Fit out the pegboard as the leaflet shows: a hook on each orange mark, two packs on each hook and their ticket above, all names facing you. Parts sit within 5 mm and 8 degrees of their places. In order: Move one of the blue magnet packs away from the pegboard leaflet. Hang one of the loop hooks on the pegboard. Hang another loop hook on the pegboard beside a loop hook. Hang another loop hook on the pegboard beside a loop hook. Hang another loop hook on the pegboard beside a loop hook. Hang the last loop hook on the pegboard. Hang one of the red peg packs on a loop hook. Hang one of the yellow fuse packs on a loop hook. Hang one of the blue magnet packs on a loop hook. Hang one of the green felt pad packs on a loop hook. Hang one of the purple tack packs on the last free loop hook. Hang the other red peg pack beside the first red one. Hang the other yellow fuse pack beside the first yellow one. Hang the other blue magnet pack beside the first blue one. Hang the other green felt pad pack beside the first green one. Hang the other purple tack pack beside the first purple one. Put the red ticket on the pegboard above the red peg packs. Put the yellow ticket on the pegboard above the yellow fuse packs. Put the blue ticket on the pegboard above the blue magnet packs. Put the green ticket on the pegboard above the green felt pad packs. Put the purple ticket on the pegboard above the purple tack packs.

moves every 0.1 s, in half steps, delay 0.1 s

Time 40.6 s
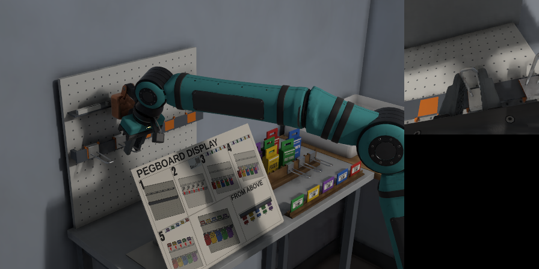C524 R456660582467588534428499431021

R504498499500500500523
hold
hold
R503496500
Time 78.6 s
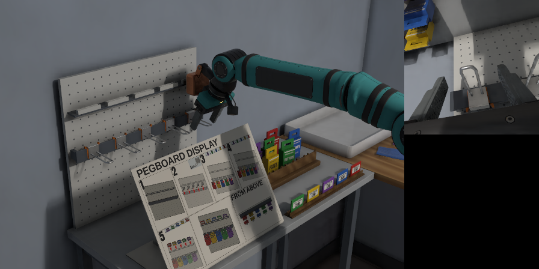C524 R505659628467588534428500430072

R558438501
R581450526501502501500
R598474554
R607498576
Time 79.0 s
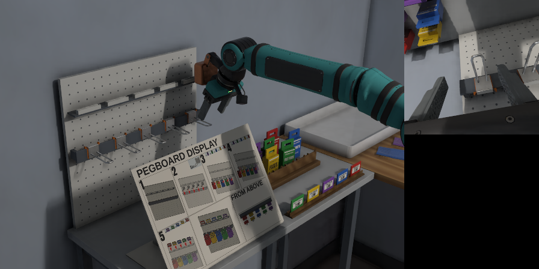C524 R510651627467588534428500430072

R611516587
R609532594501500501500
R607542597
R604546597
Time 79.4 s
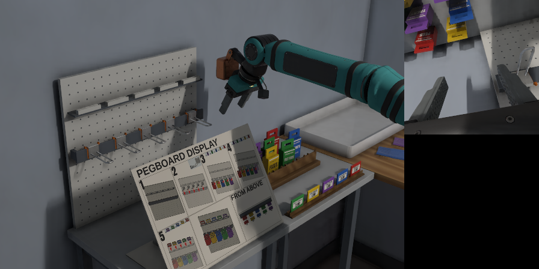C524 R528652641467588534428500431072

R602548599503502500500
R601552597
R601554597
R598556597
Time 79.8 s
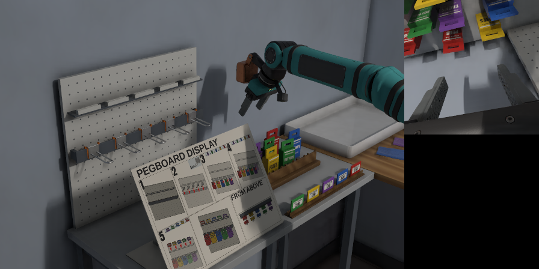C524 R544659656466587535428500431072

R597560595
R594562593501502501500
R586564587
R576566577
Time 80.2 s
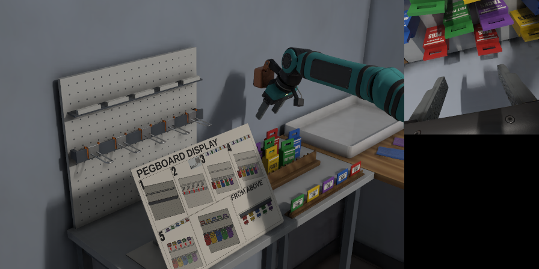C524 R558668670466587535427500431072

R558560561
R541550544
R525534526
hold
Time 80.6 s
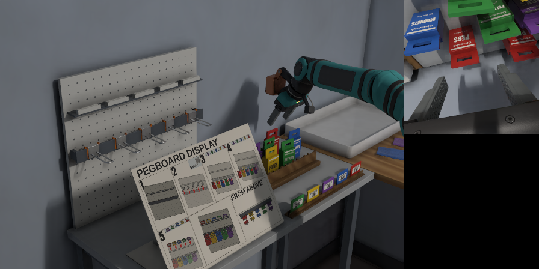C524 R570679683466587536427499432072

hold
hold
hold
hold
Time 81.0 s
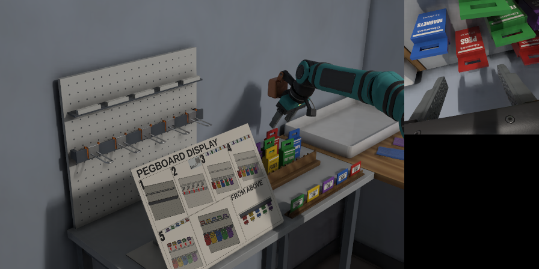C524 R571682685466587536427500432072

hold
R497498497
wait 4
E500495
E500479
E477476
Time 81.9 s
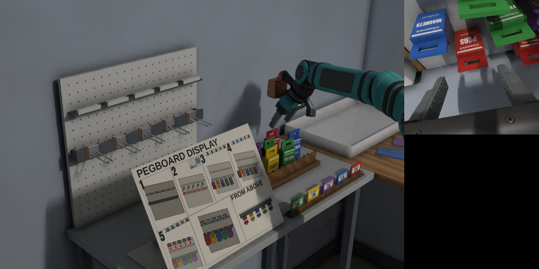C524 R571682685466587536427500432072

E442481
E403491
E373497
E351499
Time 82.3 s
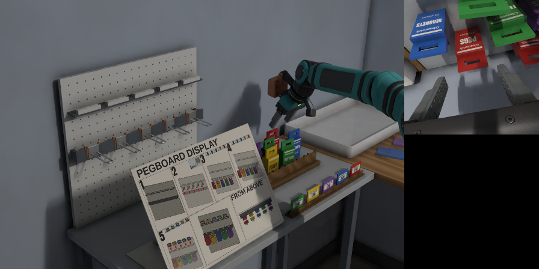C524 R571682685466587536427500432072

E336500
E329500
E329500
E342506
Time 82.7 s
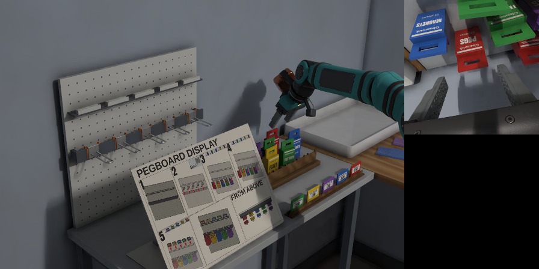C524 R571682685466587536427500432072

E395546
E444576
R499496496 E480586
E494570
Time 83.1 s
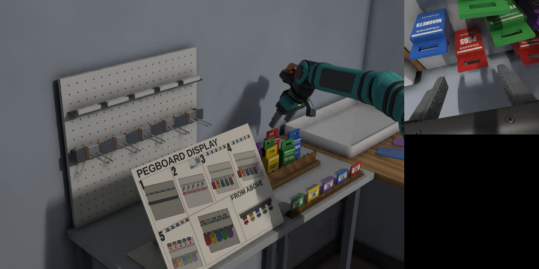C524 R571682685466587536427500432072

E498543
hold
hold
hold
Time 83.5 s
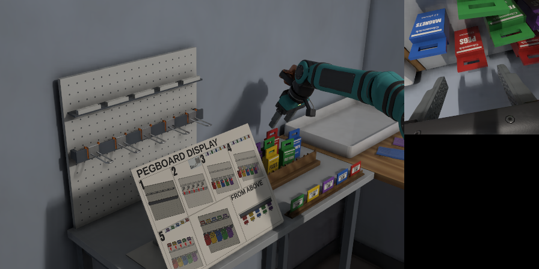C524 R571682684466587536427500432072

hold
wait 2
R494514505
R486530512503500501500
R477550521
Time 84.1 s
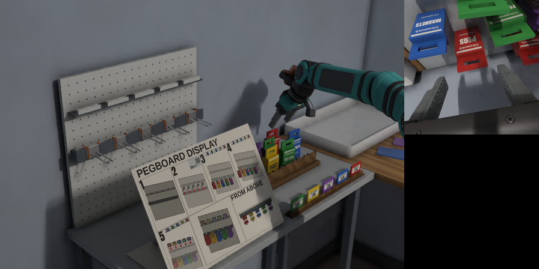C524 R571682684466587536427500432072

R474558524
R477554521
R482542516
R489526510
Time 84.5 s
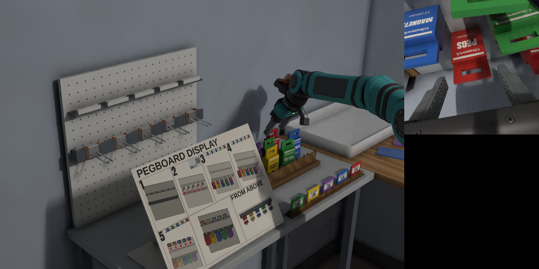C524 R567691689466586537427500432072

hold
hold
R499498498
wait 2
R499496498500500500475
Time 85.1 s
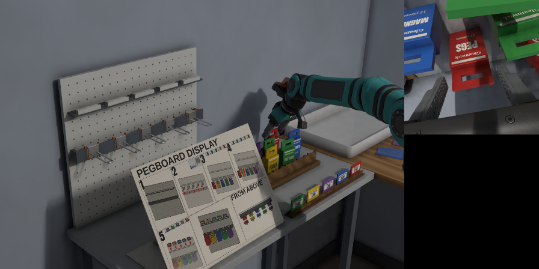C524 R566694690466586537427500432072

hold
hold
hold
hold
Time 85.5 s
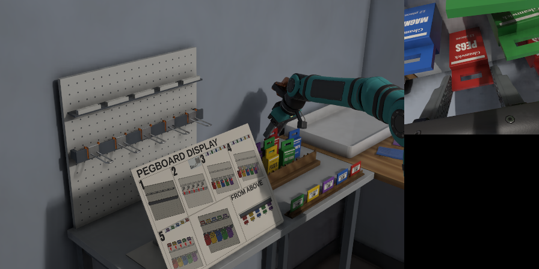C524 R566694690466586537427500432054

R501498497500500500492
R500486496
R498466496
R493434495
R483402493
R471382479
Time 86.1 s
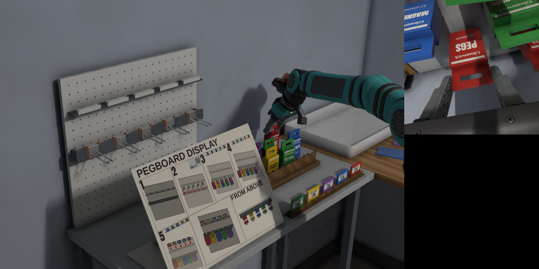C524 R565689690466587537427500432054

R461372460
R454380434
R449394411
R442412395
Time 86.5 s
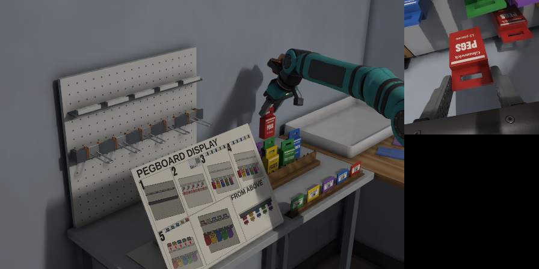C524 R559670684466587537427500432054

R436430382
R431444378
R428456373
R426464371
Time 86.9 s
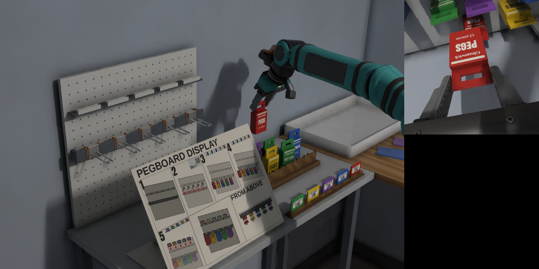C524 R549659666466586537427500432054

R426468372
R426470372
R424472373500498500500
R422472372
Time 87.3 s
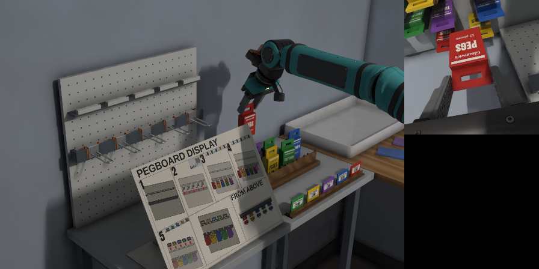C524 R539655649466586537427501432054

R420474373
R417472376
R415472380
R409472383
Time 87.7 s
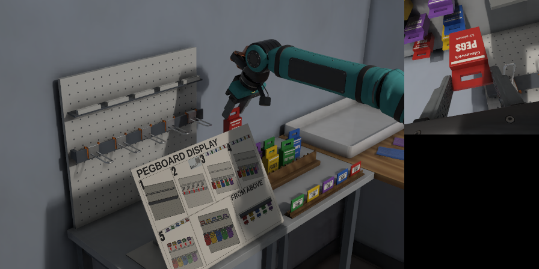C524 R525651627466586537427501432054

R404474386
R401474390
R398474392
R397474394
